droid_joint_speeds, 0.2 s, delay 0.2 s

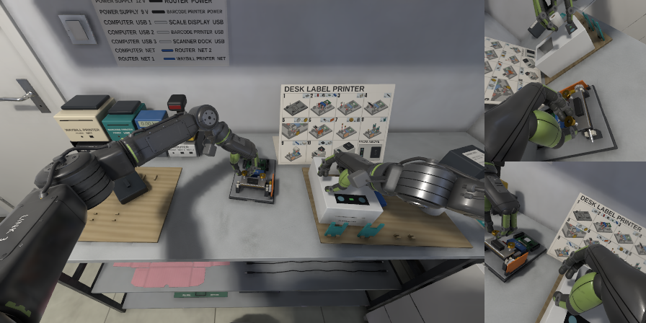R joints 93 77 -103 131 41 -43 74, 462 -231 972, 23 26 -94, 96 8 26, 29, tips 15 25 125, 23 69 125, 6 69 125, -10 40 66, -22 39 59. L joints 78 18 -79 66 103 -63 -46, 552 -8 913, 0 -2 -100, -7 100 -2, 15, tips 18 -31 125, 24 -61 125, 6 -60 125, -10 -42 56, -22 -42 51. Torso joints 408. Base. Head 0 43. Camera 105 -2 1382, 73 0 -69, 0 -100 0

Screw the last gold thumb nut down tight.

[0.00, 0.00, 0.00, 0.00, -0.01, 0.00, 0.00, 0.69, 0.000, 0.000, 0.000, 0.000, 0.000, 0.000, 0.000, 0.000, 0.000, 0.000, 0.000, 0.000, 0.000, 0.000, 0.000, 0.04, 0.10, -0.16, 0.63, -1.47, 0.04, 2.49, 0.78, -0.002, 0.002, -0.005, 0.000, 0.000, 0.000, 0.000, 0.000, 0.000, 0.000, 0.000, 0.000, 0.000, 0.000, 0.000, 0.002, 0.000, 0.000, 0.00, 0.00, 0.00]
